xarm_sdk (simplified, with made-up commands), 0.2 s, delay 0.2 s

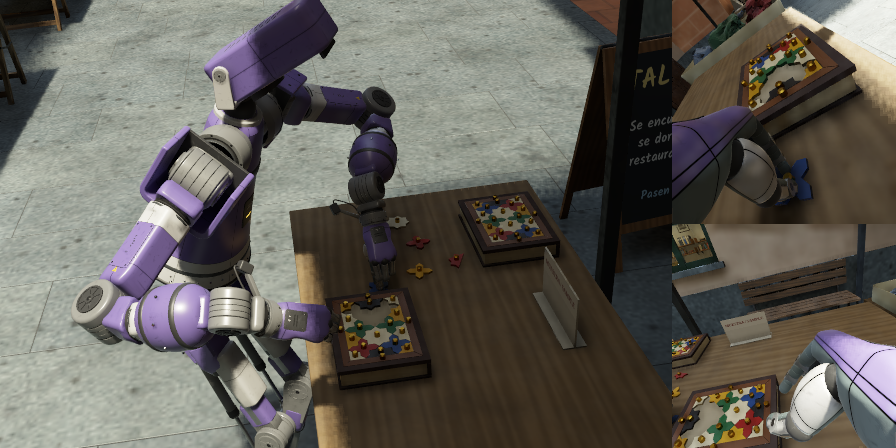R 336 -346 212, -5 71 -70, 100 6 0, 15, tips 15 26 124, 15 68 125, 6 44 74, -10 40 66. L 323 54 21, 0 0 -100, -52 85 0, 0, tips 15 -37 124, 16 -59 125, 7 -44 68, -10 -40 60. Base. Camera 798 -1457 1135, -30 80 -51, 95 30 -9
right.set_servo_cartesian([335.5, -346.3, 212.0, 180.0, -45.2, 93.7])
right.set_gripper_position(131)
right.move_thumb(15.1, 25.9, 124.4)
right.move_index(15.5, 67.7, 125.4)
right.move_middle(6.5, 43.7, 74.1)
right.move_ring(-10.0, 40.2, 65.7)
left.set_servo_cartesian([323.4, 54.1, 20.7, 179.9, -0.1, -148.4])
left.set_gripper_position(0)
left.move_thumb(15.2, -36.7, 124.1)
left.move_index(15.7, -59.3, 125.0)
left.move_middle(6.8, -44.1, 67.9)
left.move_ring(-10.0, -40.2, 60.1)
base.move(0.0, 0.0, 0.0)

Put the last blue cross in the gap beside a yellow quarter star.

right.set_servo_cartesian([335.3, -346.4, 212.2, 180.0, -45.2, 93.7])
right.set_gripper_position(127)
right.move_thumb(14.8, 25.8, 124.4)
right.move_index(15.3, 68.1, 125.3)
right.move_middle(6.4, 43.8, 74.3)
right.move_ring(-9.9, 40.3, 65.4)
left.set_servo_cartesian([323.0, 51.2, 52.5, 180.1, -0.2, -148.6])
left.move_thumb(16.0, -45.0, 121.6)
left.move_index(16.5, -52.3, 122.7)
left.move_middle(6.9, -44.2, 64.1)
left.move_ring(-10.1, -41.6, 56.9)
